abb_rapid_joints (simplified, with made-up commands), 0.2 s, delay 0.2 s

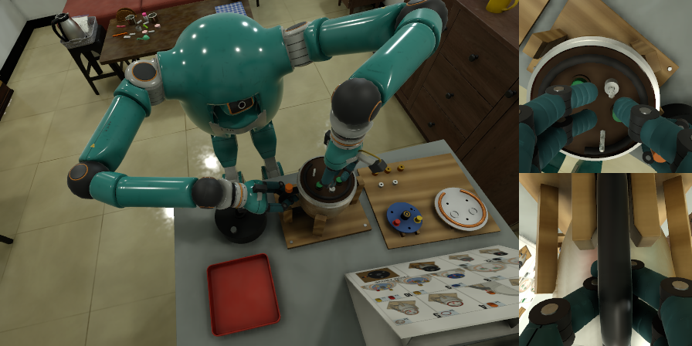R joints 101 54 -70 107 106 -34 -116, 484 99 130, 1 84 -54, -100 1 0, 0, tips 0 14 138, 12 -2 141, -12 -5 141. L joints 141 71 -93 96 -64 94 -2, 509 197 241, -1 1 -100, 56 -83 -1, 12, tips 0 15 146, 12 -14 146, -12 -14 146. Torso joints 375. Base. Camera 798 19 784, -54 1 -84, 19 97 -11
T_ROB_R: MoveAbsJ [101.2,53.8,-70.5,106.9,106.5,-33.8,-115.7], v10, fine, tool0;
T_ROB_R: g_MoveTo 0.0;
T_ROB_R: Set_thumb [0.0,13.6,137.6];
T_ROB_R: Set_index [11.5,-2.1,140.8];
T_ROB_R: Set_middle [-11.5,-5.3,140.7];
T_ROB_L: MoveAbsJ [141.1,71.1,-93.4,96.1,-63.6,93.6,-2.4], v10, fine, tool0;
T_ROB_L: g_MoveTo 11.7;
T_ROB_L: Set_thumb [0.0,14.9,145.7];
T_ROB_L: Set_index [11.5,-14.0,146.4];
T_ROB_L: Set_middle [-11.5,-13.7,146.3];
Set_torso [375.4];
Set_base [0.0,0.0,0.0];

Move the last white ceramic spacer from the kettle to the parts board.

T_ROB_R: MoveAbsJ [100.8,54.3,-69.9,106.7,107.3,-34.2,-116.7], v20, fine, tool0;
T_ROB_R: Set_thumb [0.0,31.7,121.5];
T_ROB_R: Set_index [11.5,-18.8,130.9];
T_ROB_R: Set_middle [-11.5,-20.0,131.1];
T_ROB_L: MoveAbsJ [140.6,70.8,-93.3,96.4,-63.9,92.9,-2.0], v30, fine, tool0;
T_ROB_L: g_MoveTo 11.3;
T_ROB_L: Set_index [11.5,-13.6,147.2];
T_ROB_L: Set_middle [-11.5,-13.9,146.3];
Set_base [0.0,-0.1,0.0];
